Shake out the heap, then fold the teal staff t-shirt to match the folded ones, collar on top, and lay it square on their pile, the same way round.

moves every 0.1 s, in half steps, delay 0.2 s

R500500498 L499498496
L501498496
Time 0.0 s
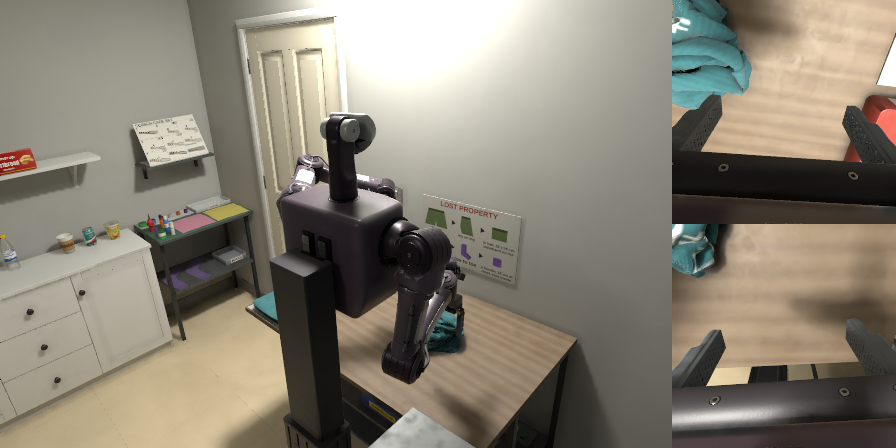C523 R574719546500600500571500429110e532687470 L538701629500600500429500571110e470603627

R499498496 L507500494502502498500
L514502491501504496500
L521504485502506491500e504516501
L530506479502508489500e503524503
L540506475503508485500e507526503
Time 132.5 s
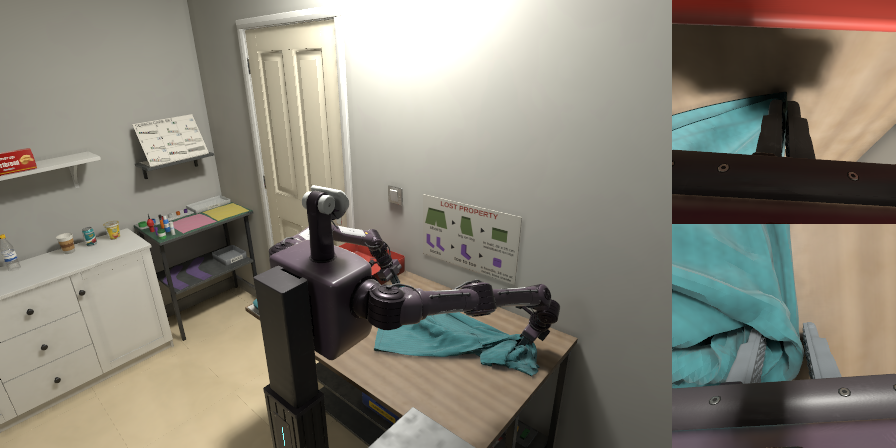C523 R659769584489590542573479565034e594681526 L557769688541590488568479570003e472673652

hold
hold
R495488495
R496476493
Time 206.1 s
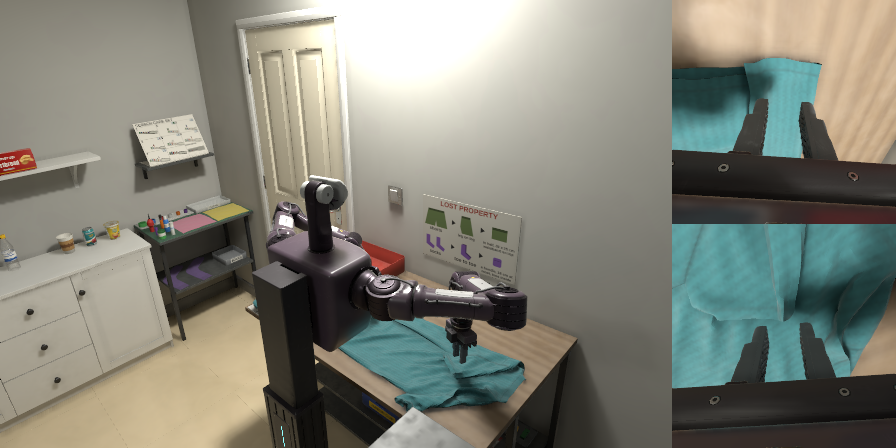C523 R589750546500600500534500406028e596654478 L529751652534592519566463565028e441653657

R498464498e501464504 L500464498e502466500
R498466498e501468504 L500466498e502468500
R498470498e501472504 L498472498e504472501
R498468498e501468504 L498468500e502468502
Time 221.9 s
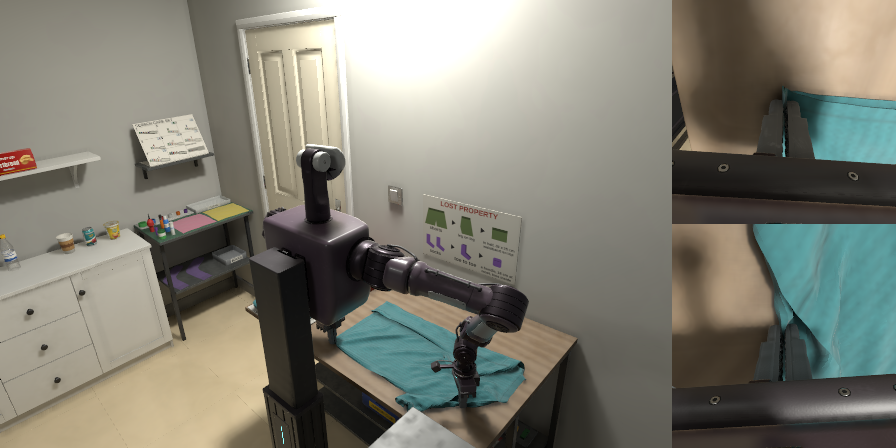C523 R584773516500600500500500600003e589648464 L481773604502600497572501569002e436661653

R500478490500492500500 L496500499500498500500
R501474485500490500500 L496498499
R501476484500488500500 L496496501
R500482482500488500500 L498496500
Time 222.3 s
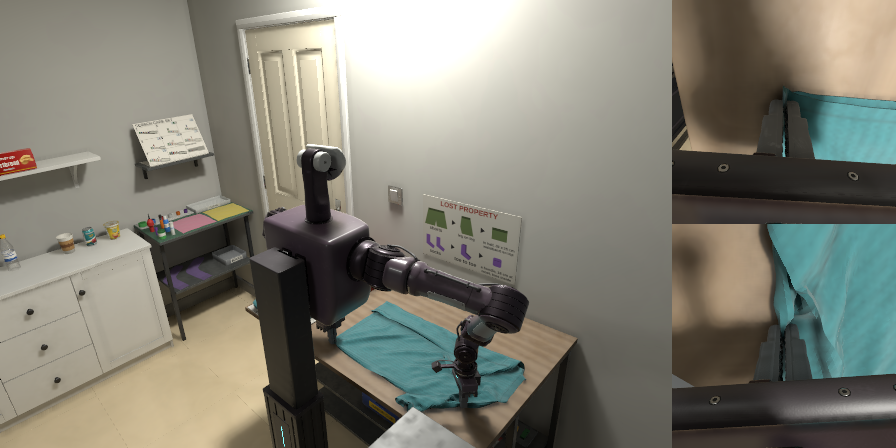C523 R585769514500600500495500600003e586646460 L480773604502600497571501570002e435661653

R500488482500488500500 L498496500
R502494481500488500500 L498494500
R502498479500488500500 L498494498
R501502477500488500500 L498494498
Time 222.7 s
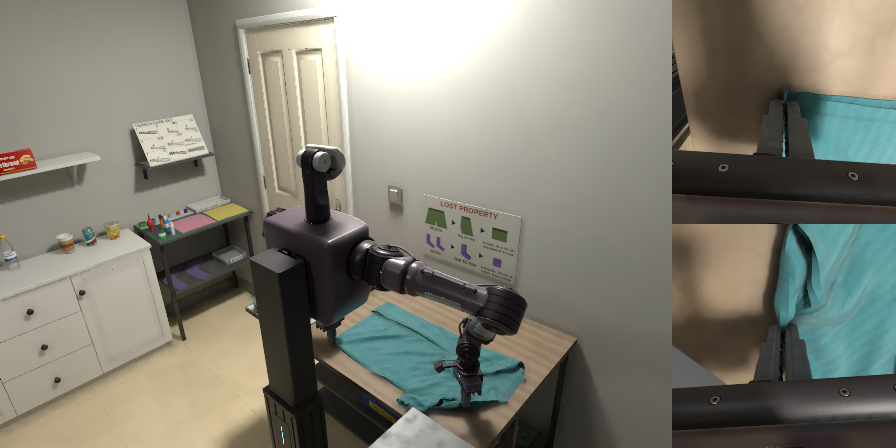C523 R585766510500600500485500599003e583643456 L480772604502600497571501570002e435661653

R501504477500488500500
R500506480500488500500 L498496498
R500508480500490500500 L498496498
R499508486500494498500 L498496500
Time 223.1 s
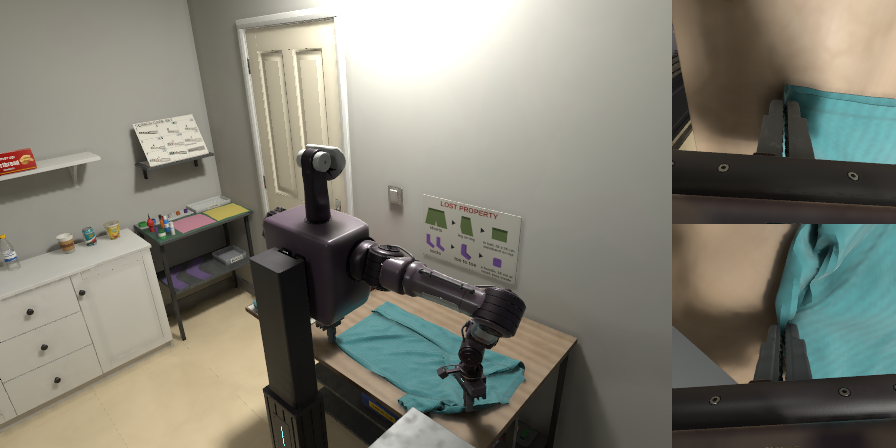C523 R586767505500600500476500597003e581643453 L480771604502600497571501570002e434660653

R498506492500496498500
hold
hold
hold
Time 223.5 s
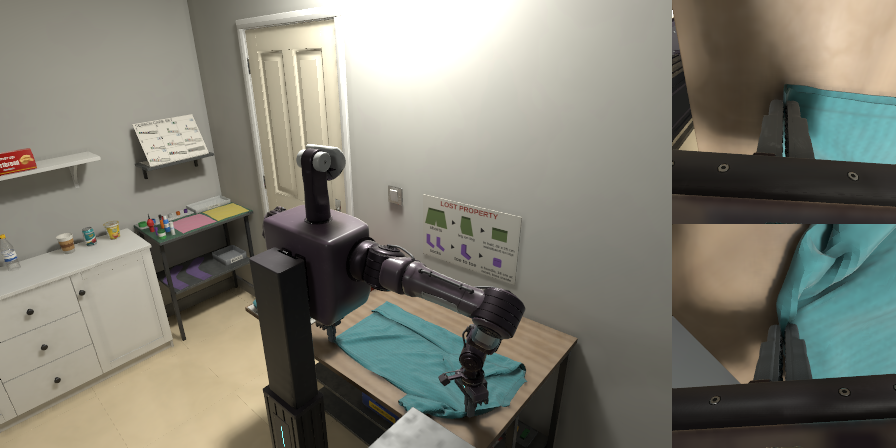C523 R586769502500600500472501596003e581643453 L480770604502600497571501570002e434660653

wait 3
R500496500500502500500 L498496500
R500494500500506500500 L498492500
R500490502500510500500 L500486502
R501488504500514500500 L501482504
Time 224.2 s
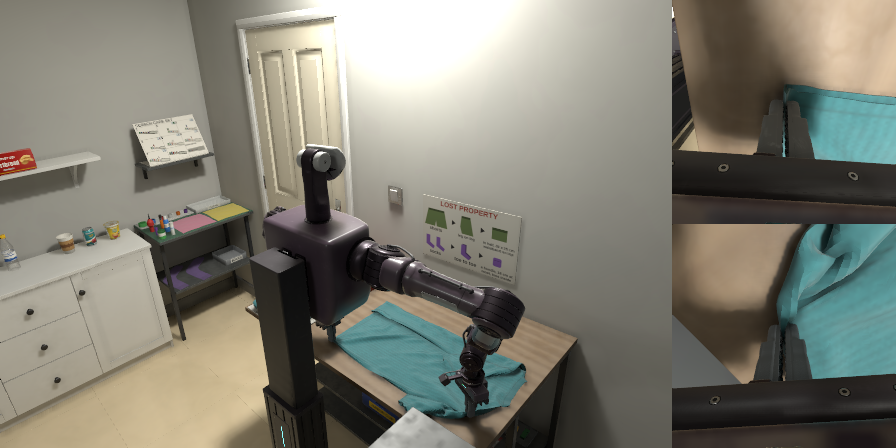C523 R586768502500600500474500597003e581642452 L480770604502600497571501570002e434660653

R503484503500520500500 L503478505498500500500
R505484505500522500500 L506474507496500501500
R505484505500522500500 L506474509497500503500
R506484507500522500500 L506476509
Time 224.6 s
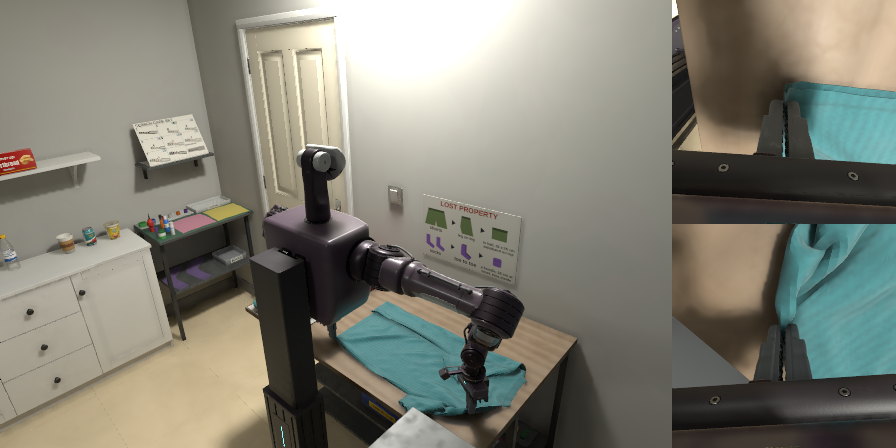C523 R587765504500600500488500599003e580642452 L481765605502600496571502570002e433657653

R504486507500522500500 L508478509498500500500
R504488507500524500500 L506482509496500501500
R506490507500524500500 L509482512
R506490509500522500500 L509484512498500502500
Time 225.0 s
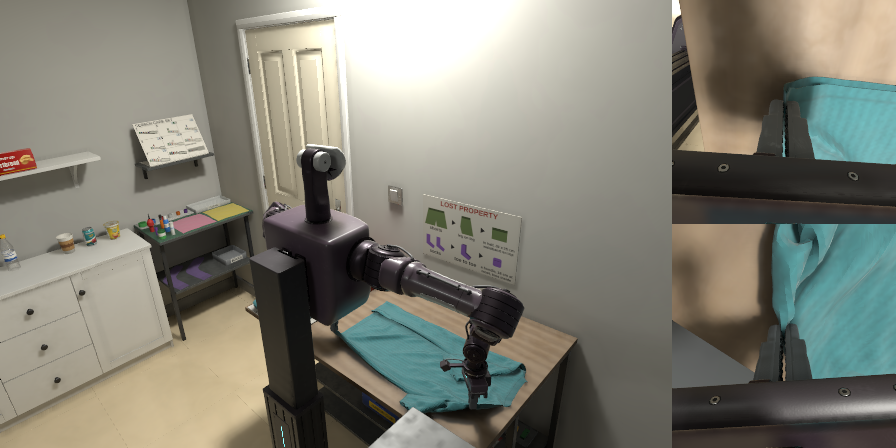C523 R589762505500600500506500600003e580641451 L483760607501600493572504570002e432654654

R508490509500522500500 L509484512
R508492509500524500500 L513484514498500502500
R508492509500524500500 L513484514
R508492509500522500500 L514486516e515488503
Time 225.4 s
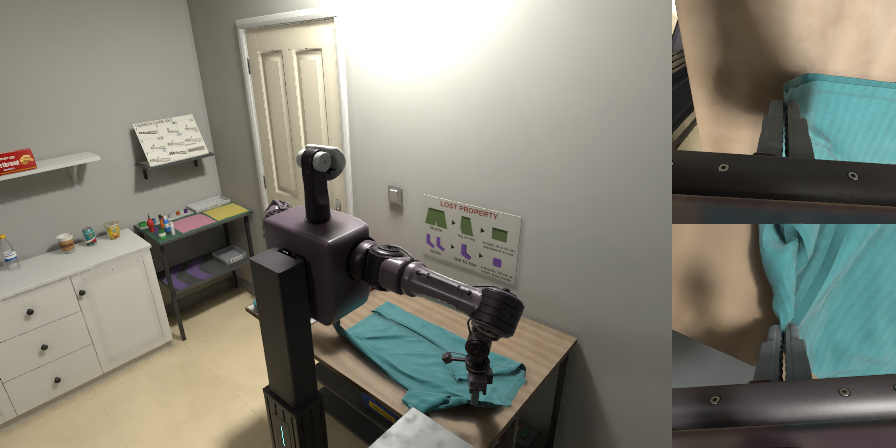C523 R591761507499600500523500597003e580641452 L486756610499600492572506570002e434653655

R508492509500522498500 L516486517498500500500
R508492510500524498500 L516486517
R509492512500524500500 L514488517498500502500
R510494510500522500500 L514490519498500502500
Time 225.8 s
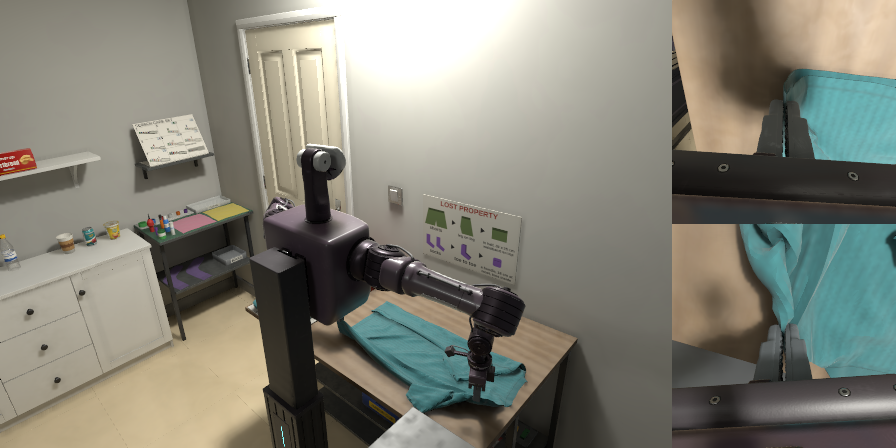C523 R593759509500600500541500591003e581641453 L490753614498600491572507569002e435650655

R510496510500522500500 L516492519
R508496510500522500500 L516494517498500502500
R508496510500524500500 L515496515
R508498510500524500500 L515498515498500500500
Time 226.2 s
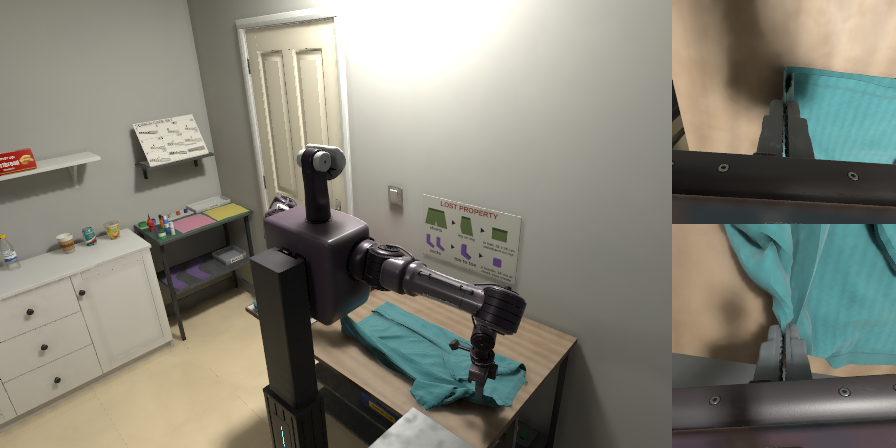C523 R596758512500600500556500583003e583642455 L494752618497599490571509569002e438649656

R508500509500522500500 L514500516497500503500
R508500509500522500500 L514504517497498503500
R508500510500524500500 L516506517497498503500
R509502512500522498500 L516508517497500503500
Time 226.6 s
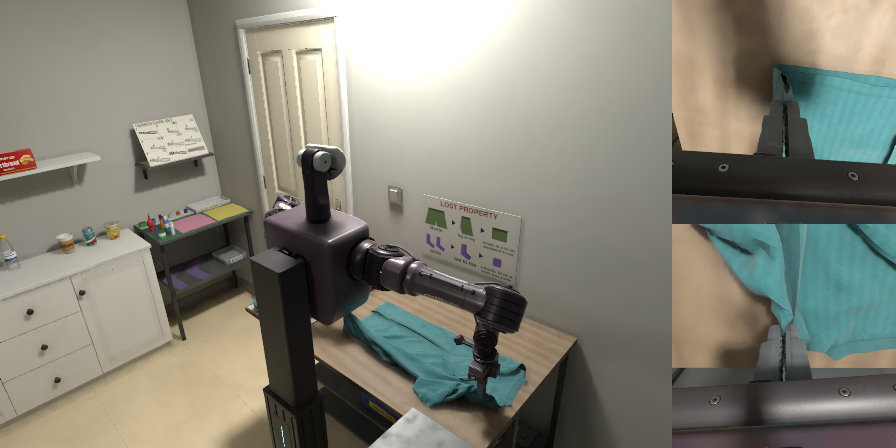C523 R598758514499600500570500572003e584643457 L498752621495599488571512569002e441649656

R509504512500522498500 L516510517497500503500
R508504510500524500500e514500519 L514512516496500501500
R508504510500524500500 L514512516496500501500
R508504510500522500500 L514512516497500503500
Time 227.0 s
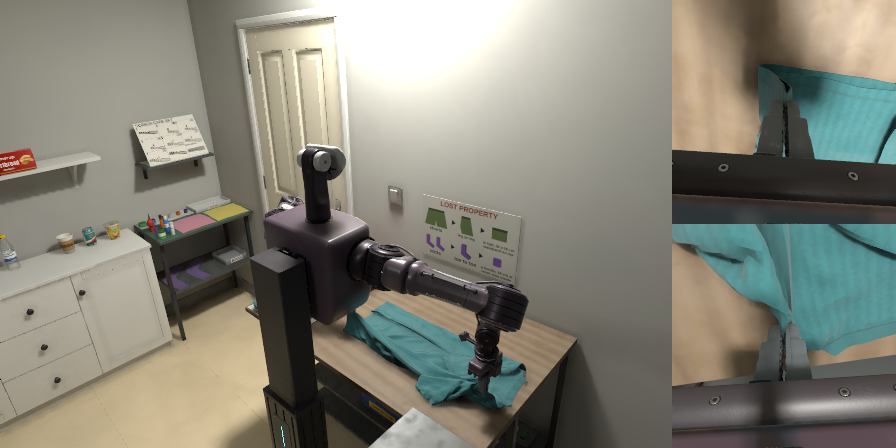C523 R601760517500600500581500558003e586643460 L502754625493599485571516569002e445650656

R506506509500522500500 L514512516497500503500e526502499
R506506509500522500500 L513514514497500503500e526502499
R506506509500524500500 L511514512497500503500e526502499
R506506509500524500500 L510514510e524508497
